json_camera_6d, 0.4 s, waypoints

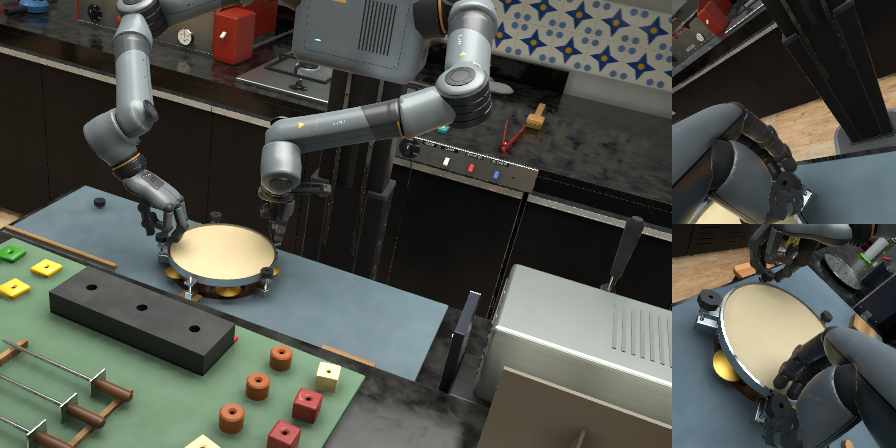R -348 15 1408, -14 86 48, 96 23 -13, 31, tips 16 23 123, 26 71 125, 6 70 125, -13 41 67. L -121 16 1475, -13 87 47, 10 49 -87, 18, tips 17 -29 123, 25 -62 125, 6 -64 124, -13 -42 57. Base. Camera 815, 14 -87 -48
{"right": {"position": [-0.348, 0.015, 1.408], "rotation": [0.225, -0.447, 0.866, 0.964, 0.231, -0.131], "gripper": 0.031, "thumb": [0.016, 0.023, 0.123], "index": [0.026, 0.071, 0.125], "middle": [0.006, 0.070, 0.125], "ring": [-0.013, 0.041, 0.067]}, "left": {"position": [-0.121, 0.016, 1.475], "rotation": [0.986, 0.068, 0.153, 0.101, 0.485, -0.869], "gripper": 0.018, "thumb": [0.017, -0.029, 0.123], "index": [0.025, -0.062, 0.125], "middle": [0.006, -0.064, 0.124], "ring": [-0.013, -0.042, 0.057]}, "base": [0.000, 0.000, 0.000]}

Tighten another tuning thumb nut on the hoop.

{"right": {"position": [-0.349, 0.014, 1.407], "rotation": [-0.527, -0.483, 0.700, 0.838, -0.159, 0.521], "gripper": 0.025, "thumb": [0.017, 0.027, 0.123], "index": [0.026, 0.067, 0.125], "middle": [0.006, 0.066, 0.125], "ring": [-0.013, 0.041, 0.067]}, "left": {"position": [-0.120, 0.015, 1.474], "rotation": [0.693, 0.419, -0.587, -0.709, 0.250, -0.659], "gripper": 0.003, "thumb": [0.017, -0.033, 0.123], "index": [0.025, -0.060, 0.124], "middle": [0.006, -0.062, 0.123], "ring": [-0.013, -0.042, 0.057]}, "base": [0.000, 0.000, 0.000]}
